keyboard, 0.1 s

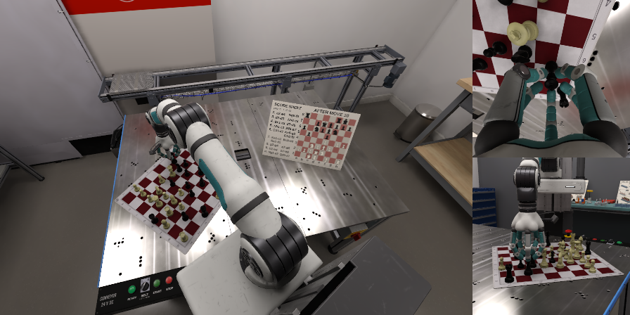R -336 829 677, 1 100 0, -22 0 98, 32, tips 0 -24 147, 23 -7 147, 14 20 147, -14 19 147, -23 -7 147. Base. Camera 902, 0 79 62, 100 0 0

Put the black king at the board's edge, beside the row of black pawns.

> f2 x10 thumb 0 1 0 index -1 0 0 ring 1 -1 0
